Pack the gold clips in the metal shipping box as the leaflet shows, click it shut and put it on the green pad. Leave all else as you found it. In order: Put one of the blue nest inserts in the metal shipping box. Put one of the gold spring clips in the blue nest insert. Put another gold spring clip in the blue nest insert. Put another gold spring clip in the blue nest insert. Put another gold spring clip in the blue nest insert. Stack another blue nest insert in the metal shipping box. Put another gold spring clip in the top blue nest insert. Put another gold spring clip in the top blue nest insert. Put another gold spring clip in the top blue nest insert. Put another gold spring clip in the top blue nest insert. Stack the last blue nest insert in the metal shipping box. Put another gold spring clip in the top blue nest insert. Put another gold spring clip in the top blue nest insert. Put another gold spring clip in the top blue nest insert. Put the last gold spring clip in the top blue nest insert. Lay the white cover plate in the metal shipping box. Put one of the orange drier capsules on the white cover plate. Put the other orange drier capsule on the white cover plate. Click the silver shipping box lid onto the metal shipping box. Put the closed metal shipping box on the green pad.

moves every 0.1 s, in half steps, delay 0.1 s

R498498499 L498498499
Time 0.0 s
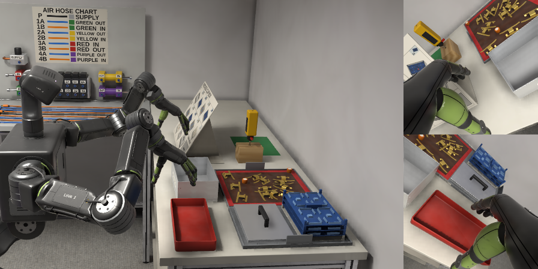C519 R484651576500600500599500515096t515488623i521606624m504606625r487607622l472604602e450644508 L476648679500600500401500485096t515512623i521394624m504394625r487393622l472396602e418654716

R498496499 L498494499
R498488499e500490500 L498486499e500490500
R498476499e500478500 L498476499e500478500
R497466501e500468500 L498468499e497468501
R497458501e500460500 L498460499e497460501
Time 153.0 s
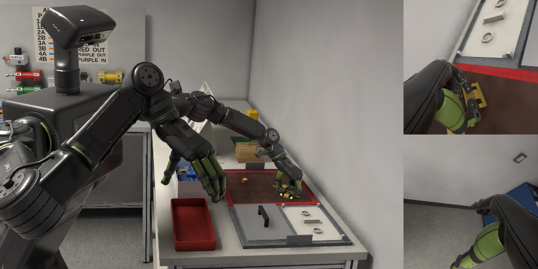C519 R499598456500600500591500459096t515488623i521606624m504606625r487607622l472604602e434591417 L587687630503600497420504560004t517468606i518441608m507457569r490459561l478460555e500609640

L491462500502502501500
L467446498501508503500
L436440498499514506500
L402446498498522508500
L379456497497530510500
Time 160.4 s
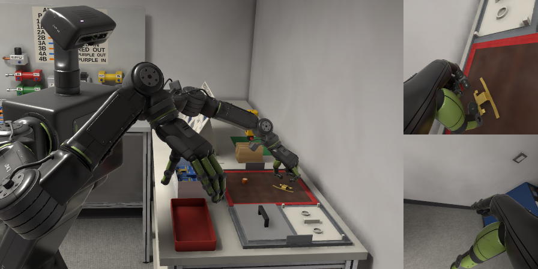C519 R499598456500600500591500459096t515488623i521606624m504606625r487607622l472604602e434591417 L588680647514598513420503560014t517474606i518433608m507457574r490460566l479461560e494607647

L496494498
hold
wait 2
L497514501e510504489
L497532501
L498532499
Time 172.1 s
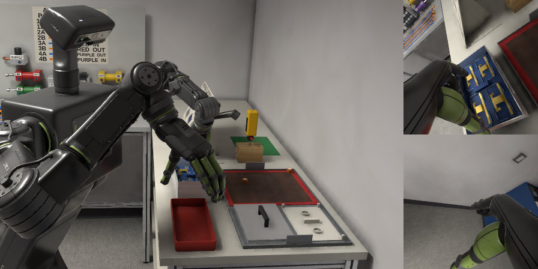C519 R499598456500600500591500459096t515488623i521606624m504606625r487607622l472604602e434590417 L514651622497600492507492401068t515510623i515397624m506456574r490460566l478461559e473591660

L624526441481566501500t500495502i499507502
L627526440485568499500t500499501i500504501
L625526439489568494500t500497500i500503500
L625524439491568491500i500502499
L625522439494568490500i500502500
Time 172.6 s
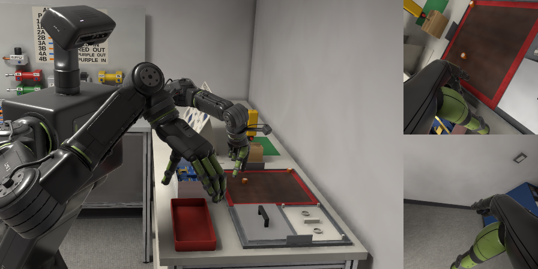C519 R499598456500600500591500459096t515488623i521606624m504606625r487607622l472604602e433590417 L549659606488598483448479417060t515505625i515404626m506456574r490460566l478461559e490605650

L626524438499568488500t500497499i500504500e554540445
L625526435504568484500t500499500i500506501e555534439
L625524435506568480500t500503500i500500499
L621526437509566480500t500496500i500503500
L613530440511560479500t500496499
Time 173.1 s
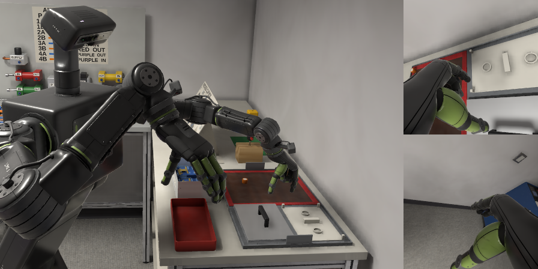C519 R499598456500600500591500459096t515488623i521606624m504606625r487607622l472604602e433590417 L581666591491599492409488460057t515504625i515408626m506456574r490460566l478461559e504615633

L585538455511544483500t500495501i500507501
L547544475507526488500t500503499i500501500
L519530490503512490500t500496500i500504500
L504512497t501479499i501517499m501500497r500500498l501500498
Lt500501500i500499500m501500500r500500499l501500500
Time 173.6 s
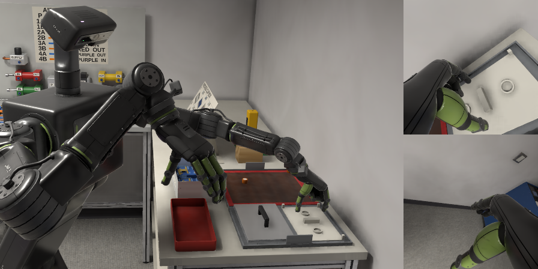C519 R499598456500600500591500459096t515488623i521606624m504606625r487607622l472604602e433590417 L597675583500600500401500488048t515498625i515413626m506456574r490460566l478461559e509620623

Lt500502499r500500501
Lm500500502r500500501
Lt500501499i500498499l500500501
L496512498t500499500i500501500
L495530497t500492501i500508500m500500498r500500498l500500499
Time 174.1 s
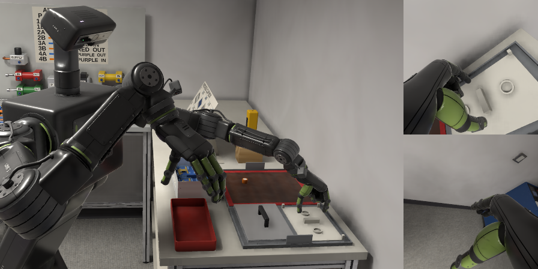C519 R499598456500600500591500459096t515488623i521606624m504606625r487607622l472604602e433590417 L597677583500600500401500487046t515496624i515413625m506456575r490460566l479461560e509621623

L496538498t500498500i500500499m499500500r499500500l500501500
L498534499i500499500l500501500
L496520498i500496500m500500501r500500501l500500501
hold
hold
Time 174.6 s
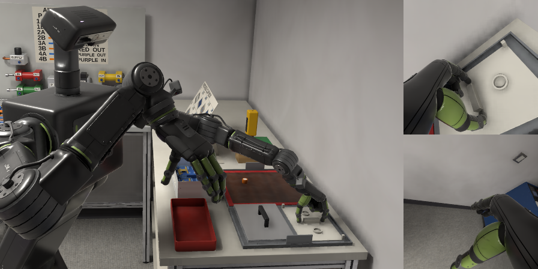C519 R499598456500600500591500459096t515488623i521606624m504606625r487607622l472604602e433590417 L597684582500600500401500487043t515493624i515413626m506456574r490460566l479461560e508624621

Lt500496500i500503500
Lt500487500i500511500
hold
Lt500499500i500503500
Lt500495499i501505499m500500499r500500499l500500499
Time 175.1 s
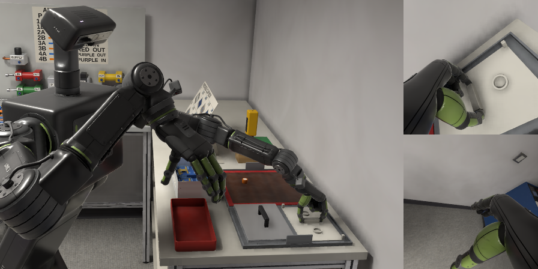C519 R499598456500600500591500459096t515488623i521606624m504606625r487607622l472604602e433590417 L597684583500600500401500487030t515484624i515421625m506456573r490460565l479461559e508624621

Lt501489498i502512498m500500497r500500497l501500497
Lt501484498i502516498
Lm500500497r500500497
Lt501483497i501518497m500500497r500500497l501500497
Lt501483497m500500497
Lm500500497r500500497
L498498499m500500497r500500497l500500498
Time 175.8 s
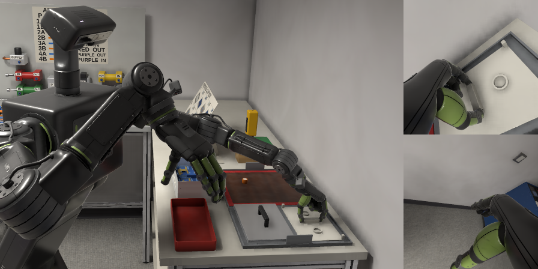C519 R499598456500600500591500459096t515488623i521606624m504606625r487607622l472604602e433590417 L597684583500600500401500487029t515483624i515421625m506456568r490460560l480461555e508624621

L498486499
L498470499m500500497r500499497l500499498e505482503
L478448511500500500500
L447434528m500500497l500499499
L415440550499500502500
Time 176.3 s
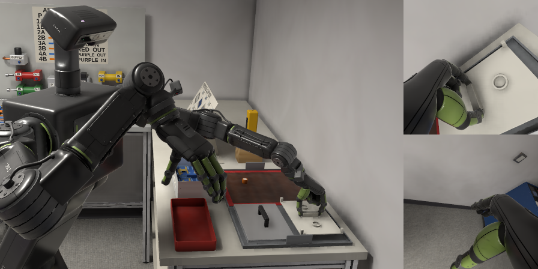C519 R499599456500600500591500459096t515488623i521606624m504606625r487607622l472604602e433590417 L590673587500600500401500487029t515483624i515421625m506456564r491459557l479460552e506618629

L394452564m500499498r499499499l500499499
L385458568499498502500
L383460567498498504500
L383460567
L383462567500500504500t501483497r500498499l500499499
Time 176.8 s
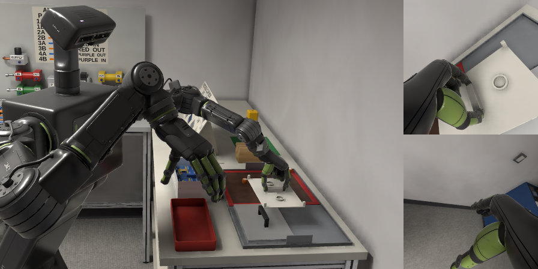C519 R499598456500600500591500459096t515488623i521606624m504606625r487607622l472604602e433590416 L559663605499600499401499486029t515483624i515421625m506455563r490458556l479459551e484602655

L382464569
L379466570498498504500e387394538
L379468570e377396523
L378472572498500504500e373402505
L378480572
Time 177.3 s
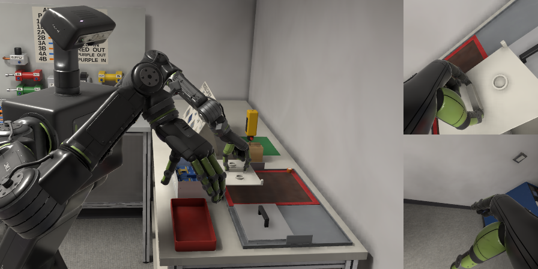C519 R499598456500600500591500459096t515488623i521606624m504606625r487607622l472604602e433590416 L529656623497600499401497485029t515483624i515421625m506455563r490457556l478458550e452573663

L381488571498498504500
L389496568
L401502563498500504500
L429514548497500505500
L460526533498500508500
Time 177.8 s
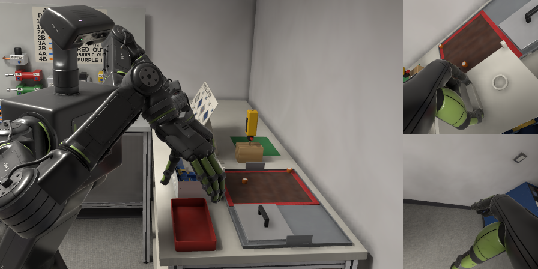C519 R498598456500600500591500459096t515488623i521606624m504606625r487607622l472604602e434590417 L501657641494600496401493484029t515483624i515421625m506455563r490457556l478458550e426557655

L483522518499500506500
L496508507
hold
hold
hold
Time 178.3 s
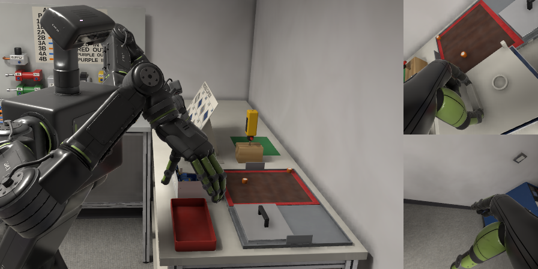C519 R499598456500600500591500459096t515488623i521606624m504606625r487607622l472604602e434590417 L500659642492600496402491485029t515483624i515421625m506455563r490457556l478458550e427556655

hold
hold
L501498498
hold
hold
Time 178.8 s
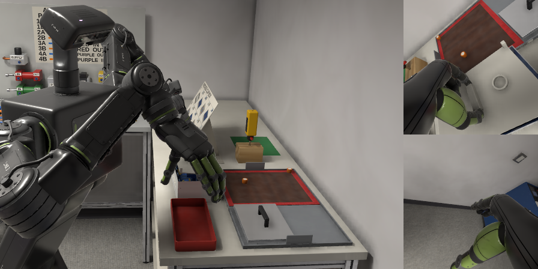C519 R499598456500600500591500459096t515488623i521606624m504606625r487607622l472604602e434590417 L500659642492600496402491485029t515483624i515421625m506455563r490457556l478458550e427557655

hold
L494498486498500499500
L490500477497500501500
L491504484
L497510494
L499512497
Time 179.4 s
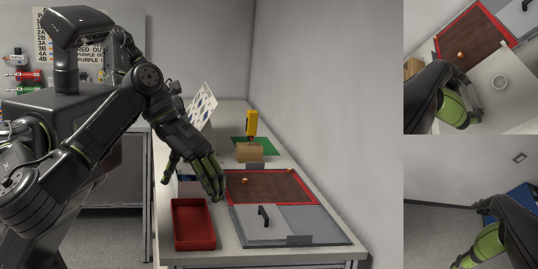C519 R499598456500600500591500459096t515488623i521606624m504606625r487607622l472604602e434590417 L499660639491599495402491485029t515483624i515421625m506455563r490457556l478458550e426559656

L499508502
L498506508
L499504511
L503504506
L505504503
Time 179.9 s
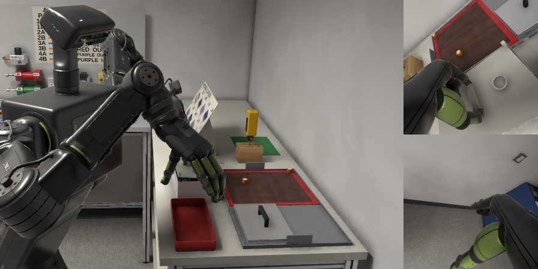C519 R499598456500600500591500459096t515488623i521606624m504606625r487607622l472604602e433590417 L499663641491599494402491485029t515483624i515421625m506455563r490457556l478458550e427561658

L504508502
L498514499501500498500
L493520496505500491500
L489524494507500483500
L492516494505498487500
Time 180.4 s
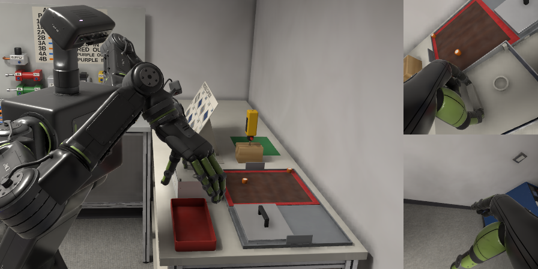C519 R499598456500600500591500459096t515488623i521606624m504606625r487607622l472604602e434590417 L500668640496600497401495485029t515483624i515422625m506455563r490457556l478458550e421572660

L496506495t500487498i501514499
Lt500496500i500505500
Lt500501500i500499500
Lt501503500i501497500
L499498497t501505500i501495500
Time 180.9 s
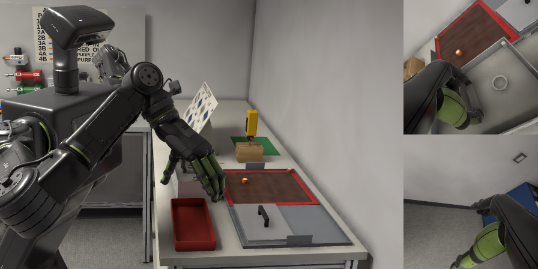C519 R499598456500600500591500459096t515488623i521606624m504606625r487607622l472604602e434590417 L499670640500600498401500484032t515485624i514420625m506455563r490457556l478458550e419576661

Lt500508500i500493500m500501505r500502504l500502504
Lt500506500i500496500m500501506l500501503
Li500499500m500500506r500502507l501502506
Lm500500506r500500504l500501502
Lm500500505r500500504l501502503
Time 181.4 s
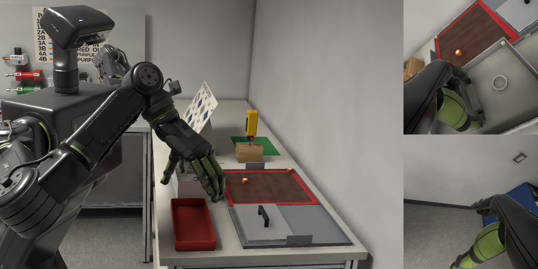C519 R499598456500600500591500459096t515488623i521606624m504606625r487607622l472604602e434590417 L499670640500600498401499484042t515492624i515414625m506456569r490459561l478460555e419576661

Lm500501504r500500502l501501503
Lr500500502
Lm500500501r500500502
L500494500m500500501l500500501
L508472502r500501501
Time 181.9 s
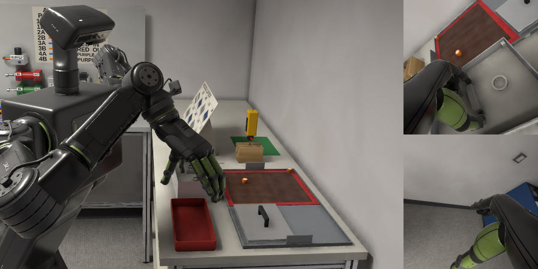C519 R499598456500600500591500459096t515488623i521606624m504606625r487607622l472604602e434590417 L499670640500600498401499484041t515492624i515415625m506457574r490459565l479461559e419575661

L522452505503502499500r500501501
L561456512504502500500
L601470519504500500500
L624486522504500500500
L631496526506500501500t500495500i500505500e608526514
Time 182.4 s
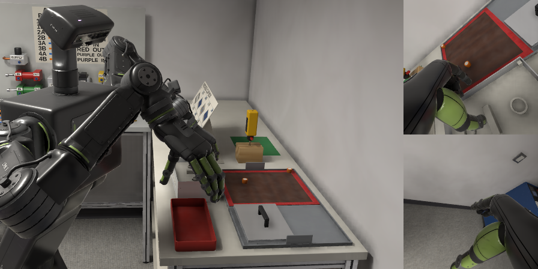C519 R499598456500600500591500459096t515488623i521606624m504606625r487607622l472604602e433590417 L520661644499600502401500485041t515492624i515415625m506457574r490460566l479461559e438568662

L629504530509500500500e604542510
L621512532512498499500t500490500i500510500e596554506
L595524534514498499500t500498500i500503500
L567536531516500499500t500486498i501515498m500500498r500500498l500499499
L536546521512500499500t500497500i500505500m499500500r499500500l500500501
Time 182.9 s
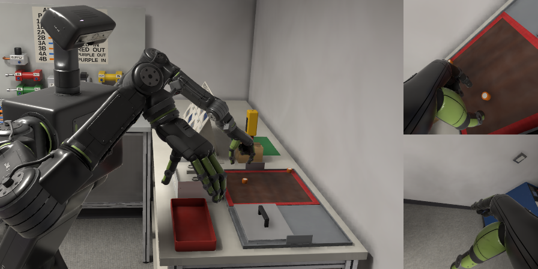C519 R499598456500600500591500459096t515488623i521606624m504606625r487607622l472604602e433590416 L548666653498599510401499484030t515485624i515423625m506457574r490460566l479461559e462581663

L511546510t500497500m500500501r500500501l500500501
L498536504t500497500i500503500m500500501r500500501l500500501
L496526500t501483497i502518496m500500498r500499498l501499498
L496512500t500496499i500504499m500499500r500500499l501500500
Lt500504501i499494501m500500501
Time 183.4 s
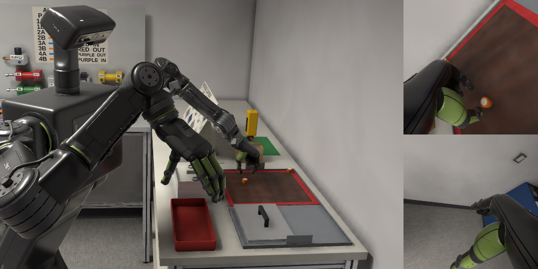C519 R499598456500600500591500459096t515488623i521606624m504606625r487607622l472604602e433590416 L551676655498599513401500484008t516471623i516439624m506457573r490459565l479461559e466586663

Lr500500501l500500501
Lr500500501
hold
hold
L497496501
hold
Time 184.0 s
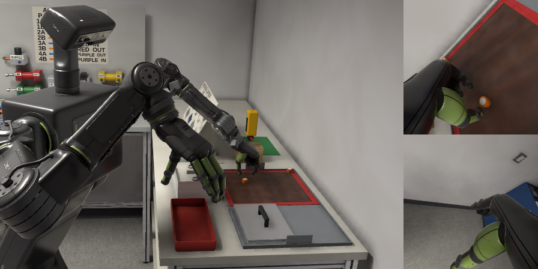C519 R499598456500600500591500459096t515488623i521606624m504606625r487607622l472604602e433590416 L551676655498599514401500484022t515479624i515428625m506457575r490460566l479461560e466586663

hold
hold
L493512496
L489528494
L491532495
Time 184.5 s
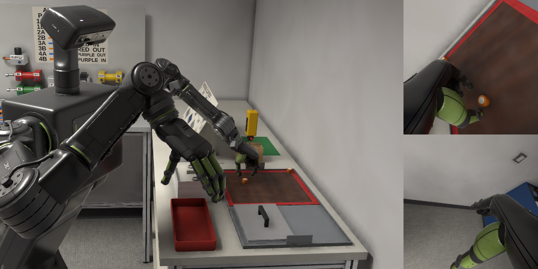C519 R499598456500600500591500459096t515488623i521606624m504606625r487607622l472604602e433590416 L550680654498599514401500484022t515479624i515428625m506457575r490460566l479461560e467587662

L496526498
L498514499
L498502499
hold
hold
L496496498
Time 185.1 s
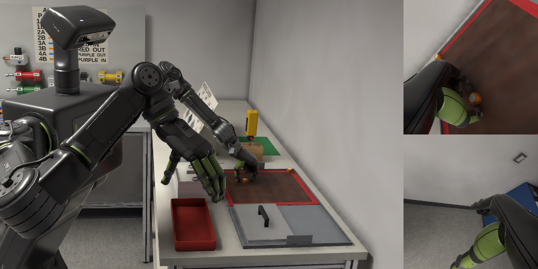C519 R499598456500600500591500459096t515488623i521606624m504606625r487607622l472604602e433590416 L550683654498599514401500484022t515479624i515428625m506457575r490460566l479461560e469588662

L496496498499498502500t500493500i500506500
Lt500487500i501512500
Lt500487500i501512500
Lt500497499i500503499
Lt500494498i500507498m500500498r500500498l500500499
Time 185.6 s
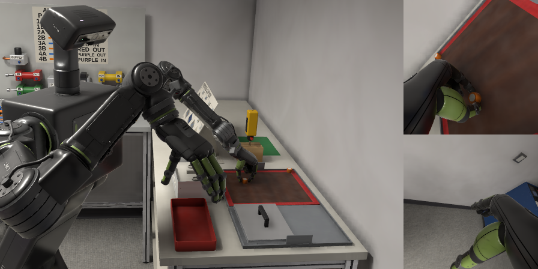C519 R499598456500600500591500459096t515488623i521606624m504606625r487607622l472604602e433590416 L550683654497599513401499483008t515470625i516437626m506457575r490460566l479461560e469588662

Lt501489496i501511496m500500497r500500497l500500497
L496494498t501487496i502512496l501500497
L496472498i502512496m500500497r500500497
L492448498m500500497r500500497l501499498
L462430498t501488497m500500497l500500498
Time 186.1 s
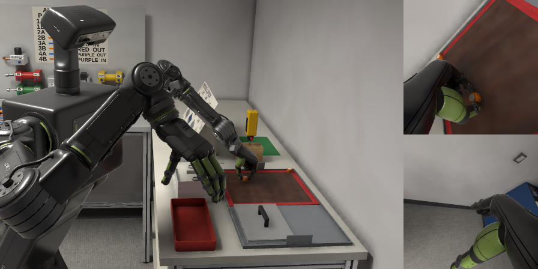C519 R499598456500600500591500459096t515488623i521606624m504606625r487607622l472604602e433590416 L548676654497599513401499483006t515469624i516438625m506456570r490460562l479460556e466586663

L428422498m500500497r500500497l500500498
L401420500m500500497l500500498
L383426499m500500497r500499497l500499498e391422492
L373436501500502500500
L369448499m500500497r500499498l500499498
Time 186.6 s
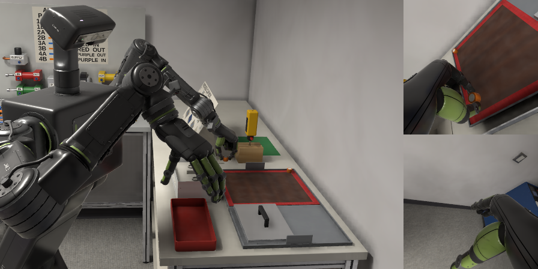C519 R499598456500600500591500459096t515488623i521606624m504606625r487607622l472604602e433590416 L519657654498599514401500484006t515469624i516438625m507456566r490459558l479459553e440566661

L374470499
L385494500m500499498r500499498
L419520500
L455536499
L484536501m500499499r499499499l500499499
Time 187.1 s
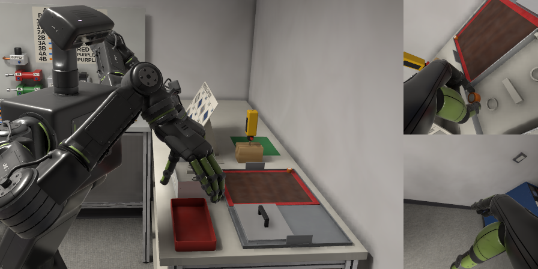C519 R498598456500600500591500459096t515488623i521606624m504606625r487607622l472604602e434590417 L497659654498599514401500484007t515469624i516438625m507455564r490458556l478459551e417562655

L496528500
L500516500
hold
hold
hold
L497508496505500498500
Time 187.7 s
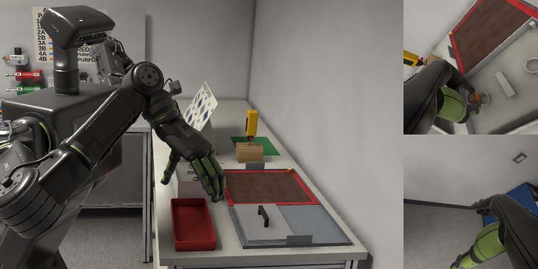C519 R499598456500600500591500459096t515488623i521606624m504606625r487607622l472604602e434590417 L497663654497599513401500484007t515469624i516438625m507455563r490458556l478458551e417566657

L499518493509500496500
L499520493
L499516497501500498500
L499508497501500498500
hold
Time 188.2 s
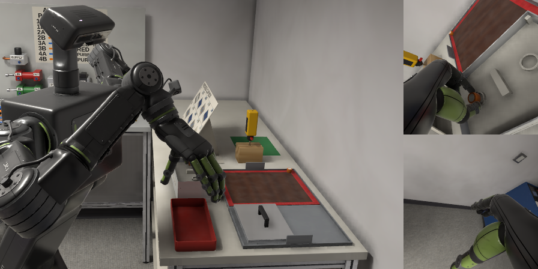C519 R499598456500600500591500459096t515488623i521606624m504606625r487607622l472604602e434590417 L497668653500598518401503484007t515469624i516438625m507455563r490458556l478458551e415575659

hold
hold
hold
L500498500
L500500500499500502500
L501502498
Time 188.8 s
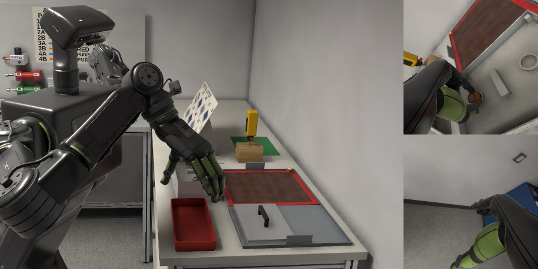C519 R499598456500600500591500459096t515488623i521606624m504606625r487607622l472604602e434590417 L497668653499599517401502484007t515469624i516438625m507455563r490458556l478458551e415575659

L501504498500500500500
L498504499t501491498i501509498
Lt500497499i500503499
Lt500501500i500499500
Lt500503500i500497500
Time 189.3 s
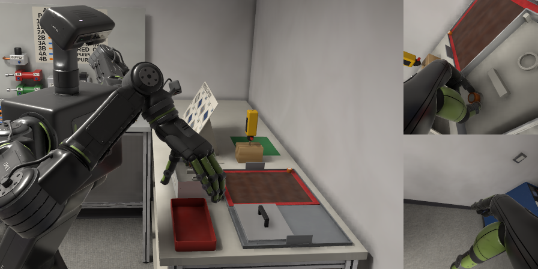C519 R499598456500600500591500459096t515488623i521606624m504606625r487607622l472604602e434590417 L497669653499599517401502484009t515470624i515437625m507455563r490458556l478458551e415576660

Lt500504500i500496500
hold
Lt500503500m500501503r500501502l500501502
Li500498500m500502507r500501503l500501503
Lm500502507r500502508l501502506
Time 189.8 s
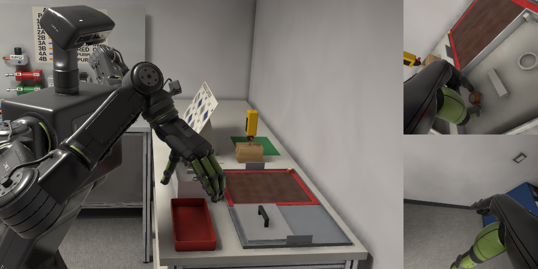C519 R499598456500600500591500459096t515488623i521606624m504606625r487607622l472604602e434590417 L497669653499599517401502484014t515474624i515433625m507456566r490459557l478459552e415576660

Lt500501500m500502505l501501503
Lm500501503r500500504
Lm500500502r500500502l500500502
Lm500500502r500500502
Lm500500502
Lm500500502r500500502l500500502
Lm500499502
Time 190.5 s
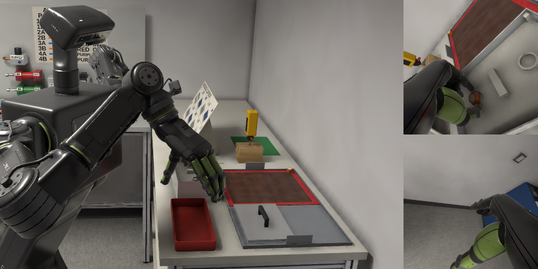C519 R499598456500600500591500459096t515488623i521606624m504606625r487607622l472604602e434590417 L497669653499598517401502484015t515475624i515432625m507458573r490460566l478460558e415576660

L501500498l501500501
Ll501501501
hold
hold
L498470499
L507446504500496500500
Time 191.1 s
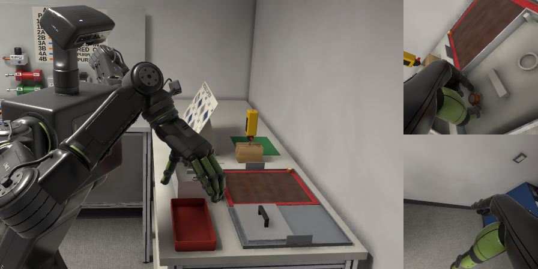C519 R499598456500600500591500459096t515488623i521606624m504606625r487607622l472604602e434590417 L498667653499599517401502484015t515475624i515432625m507457574r490460566l479461560e415574659

L543454525496478503500
L585474549492458507500
L609488567492446507500e611516529
L616496571495442504500t501504500i500496500e612542528
L615500570499440502500e614556520
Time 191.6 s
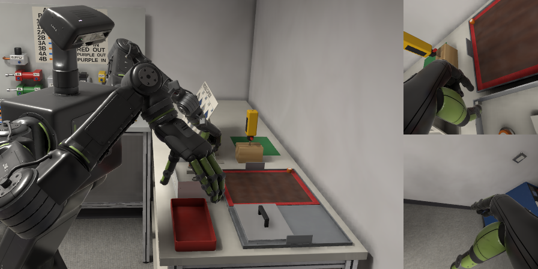C519 R499598456500600500591500459096t515488623i521606624m504606625r487607622l472604602e434590417 L523660669489599509418496443018t515476624i515430625m507457574r490460566l479461560e438573664

L614500567502440501500t500503500
L607500563504444497500
L594498558507450495500
L566498542507464495500
L539498525506478497500
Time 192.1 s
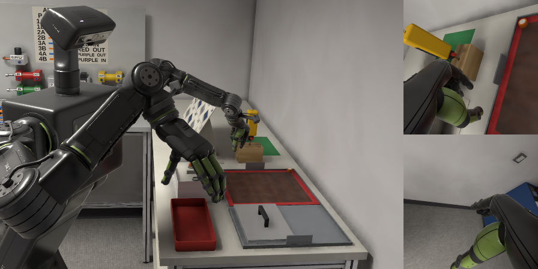C519 R499598456500600500591500459096t515488623i521606624m504606625r487607622l472604602e433590416 L548661683487599505450498413021t515478624i515428625m507457574r490460566l479461560e466588663

L516496513
L503496504503496499500
hold
hold
B499501499
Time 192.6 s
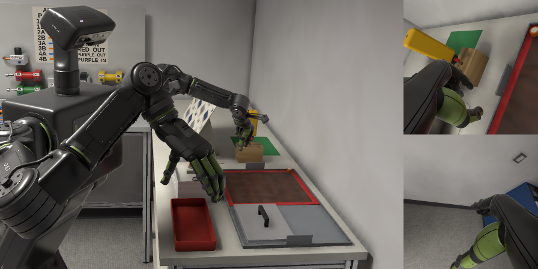C519 R499598456500600500591500459096t515488623i521606624m504606625r487607622l472604602e433590416 L549661684488599506453499412021t515478624i515428625m507457574r490460566l479461560e469590662

B495506492
B487517478
B478529462
B472538451
B468544444
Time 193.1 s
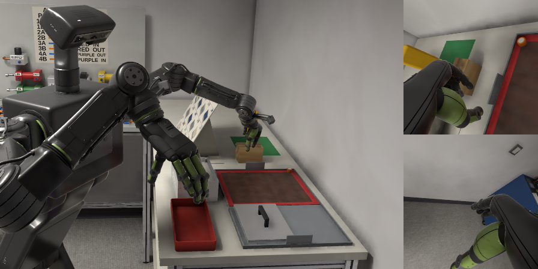C519 R483598462500600500585500448096t515488623i521606624m504606625r487607622l472604602e417590429 L562661682489599508442500418021t515478624i515428625m507457574r490460566l479461560e478590669

B466545442
B467544443
B472538451
B479529462
B488517477
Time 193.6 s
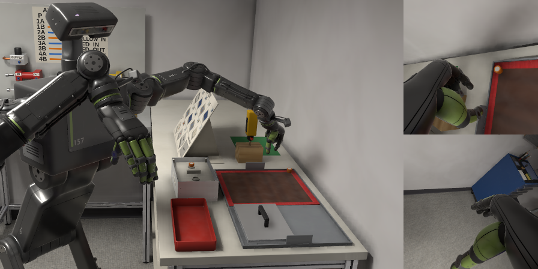C519 R464598477500600499575500433096t515488623i521606624m504606625r487607622l472604602e390591456 L581661679490599509428499430021t515478624i515428625m507457574r490460566l479461560e497590680

hold
L497494492
hold
hold
hold
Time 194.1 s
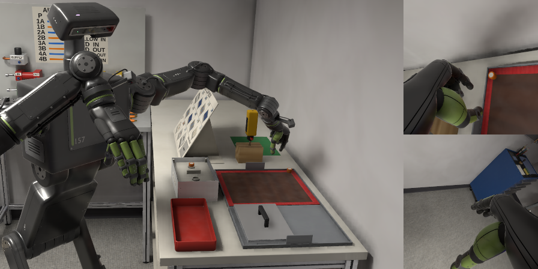C519 R463599474500600500574500433096t515488623i521606624m504606625r487607622l472604602e389591458 L582661677490599510428500431021t515478624i515428625m507457574r490460566l479461560e499590681

hold
hold
hold
hold
hold
